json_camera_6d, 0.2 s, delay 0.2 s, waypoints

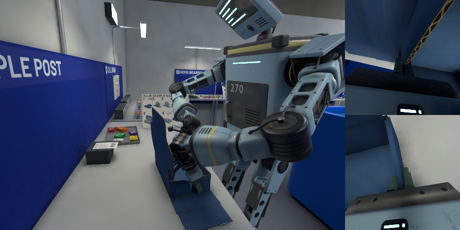R 0 225 881, -48 88 8, -31 -25 92, 10. L 103 290 662, 34 87 35, -30 -25 92, 2. Base. Camera 460, 3 -97 -25
{"right": {"position": [0.000, 0.225, 0.881], "rotation": [-0.824, -0.413, -0.388, -0.307, -0.250, 0.918], "gripper": 0.010}, "left": {"position": [0.103, 0.290, 0.662], "rotation": [-0.890, 0.421, -0.175, -0.299, -0.249, 0.921], "gripper": 0.002}, "base": [0.000, 0.000, 0.000]}

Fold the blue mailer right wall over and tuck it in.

{"right": {"position": [-0.002, 0.244, 0.886], "rotation": [-0.828, -0.408, -0.384, -0.301, -0.253, 0.919], "gripper": 0.010}, "left": {"position": [0.106, 0.296, 0.662], "rotation": [-0.890, 0.424, -0.167, -0.293, -0.252, 0.923], "gripper": 0.000}, "base": [-0.001, 0.000, 0.000]}
